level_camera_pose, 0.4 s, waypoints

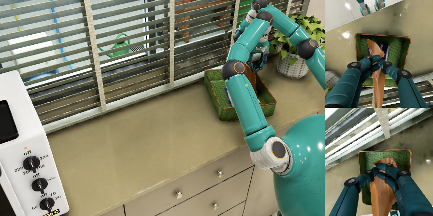R 386 801 1528, -23 96 16, 97 21 16, 0, tips 0 -8 146, 12 5 147, -12 3 147. L 414 799 1297, 0 100 1, -99 0 -15, 0, tips 0 6 147, 12 -4 147, -12 -4 147. Base. Camera 1055, -1 62 78, 100 1 0
R596700632477596516597521516000t500500500i500500500m500500500 L603700574500600501401500485000t500500500i500500500m500500500 B500500500

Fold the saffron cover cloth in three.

R583712630472595516595525516000t500514494i500490496m500490495 L590711572500600501401501485000t500485493i500511495m500511495
